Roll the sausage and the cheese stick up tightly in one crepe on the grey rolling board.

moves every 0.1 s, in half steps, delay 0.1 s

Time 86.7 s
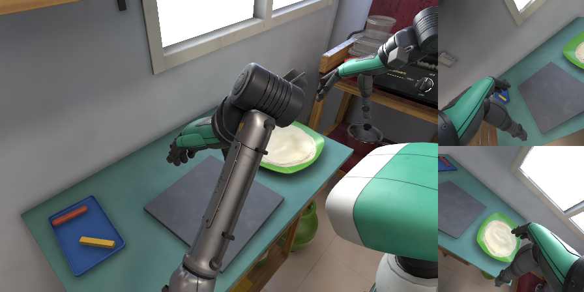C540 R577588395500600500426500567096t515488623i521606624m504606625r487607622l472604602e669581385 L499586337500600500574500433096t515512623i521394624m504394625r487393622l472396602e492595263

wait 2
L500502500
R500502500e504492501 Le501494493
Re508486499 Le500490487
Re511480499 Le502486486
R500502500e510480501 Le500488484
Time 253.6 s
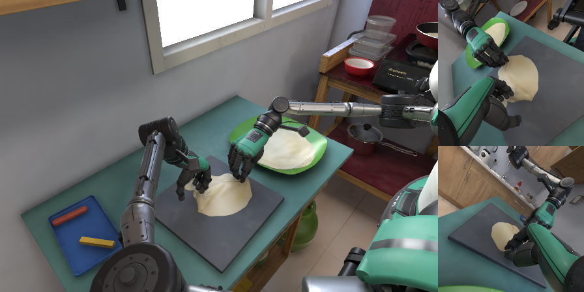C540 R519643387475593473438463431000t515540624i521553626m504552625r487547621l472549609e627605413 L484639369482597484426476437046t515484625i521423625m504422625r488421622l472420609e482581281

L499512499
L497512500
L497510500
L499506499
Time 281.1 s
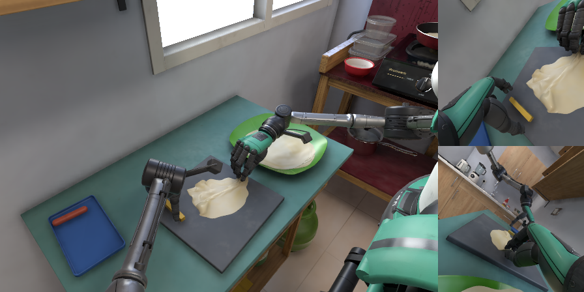C540 R520642387458579455447438442000t515540624i521553626m504552625r487547621l472549609e631611408 L473637360500600501537500407083t515503625i524404626m507404625r490460566l478461559e481578253

R500498500 L503504500500470500500t500503500i500497500m500496500
L500504500500472500500t501503500i500498500
L500504500499472501500t501503500i500497500m500497500
L500506500499474501500
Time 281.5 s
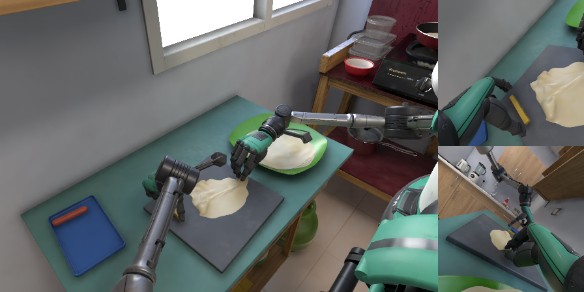C540 R520642387458579455447439442000t515540624i521553626m504552625r487547621l472549609e631611408 L473638360500600501556501417092t515507625i524400626m507400625r490460566l478461559e481579255

L500506500500476500500t500502500m500498500
L500504500500482500500e497498511
L500502500500488500500
L500500500500494500500
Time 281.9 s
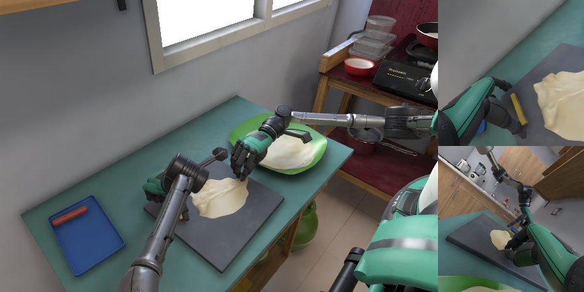C540 R520642387458579455447439442000t515540624i521553626m504552625r487547621l472549609e631611408 L473639360500600501568501427096t515509624i524398625m507398625r490460566l478461559e481580257

hold
hold
L501506499
L501512499t500499500
L500512500
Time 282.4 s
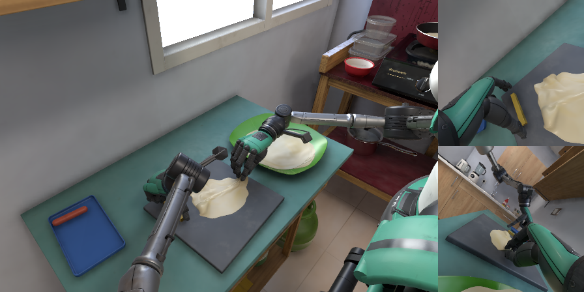C540 R520642387458579455447439442000t515540624i521553626m504552625r487547621l472549609e631612409 L473639360500600501569501428096t515509624i524398625m507398625r490460566l478461559e481580258

L500510500501500501500i500501500m500501500
L500512500t500496501i499500500m500502500
L500512500t500499501i500500499m500501500
L500510500t500497501i500501500m500501500
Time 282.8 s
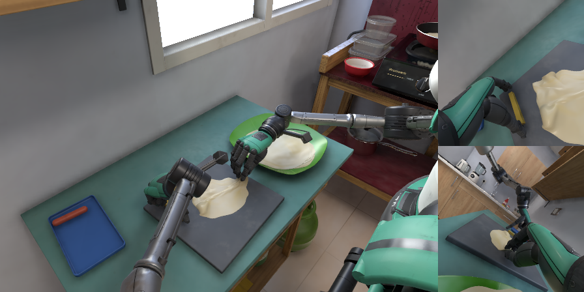C540 R520642387458579455447438442000t515540624i521553626m504552625r487547621l472549609e631612408 L473642360499600501569501428094t515507624i523398626m507399625r490460566l478461559e481581258

L500510500501500501500t500494501i500503501m500503500r500500498l501500498
Lt500502500i501500500m499500500r500499500l501500500
Lm500499500
Lt501504499i500499499m500498500r500500501
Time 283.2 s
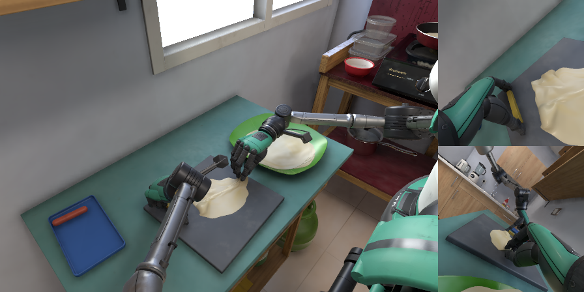C540 R520642387458579455447438442000t515540624i521553626m504552625r487547621l472549609e631612408 L473644360499600502569502428089t515504625i524400626m506401625r490460565l479461558e481582258

Lt500504499
Lt500500499i500503500m500503500
Lt500495500i500506500m500505500
Lm500505500
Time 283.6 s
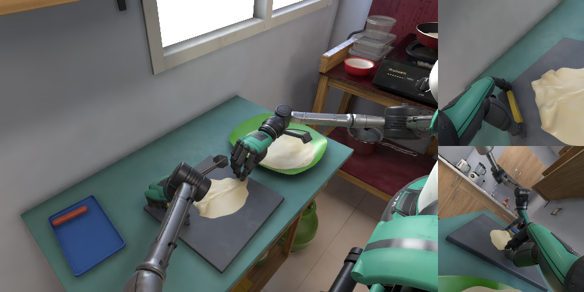C540 R520642387458579455447438442000t515540624i521553626m504552625r487547621l472549609e631612408 L473644360499600502569502428093t515508624i524400625m506400625r490460566l479461559e481582258

Lt500494500i500505500m500505500
Lt500494500i500505500m500505500
Lt500494500i500506500m500505500
Lt500499500i500501500m500505500
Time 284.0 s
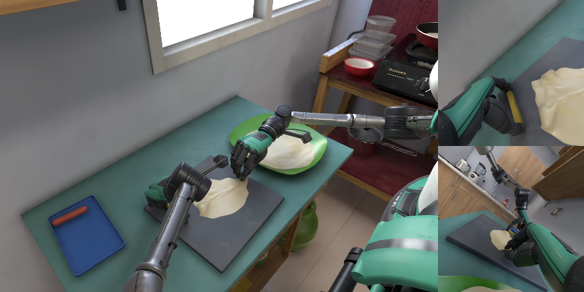C540 R520642387458579455447438442000t515540624i521553626m504552625r487547621l472549609e631612408 L473644360499600502569502428081t515502624i524407625m506406625r490460566l479461559e481582258

Lt500495501i500502500m500501500
Lt500489501i499504501m500502500r500500497l500500498
L501498499
L501488499m500503500r500500497l500500497
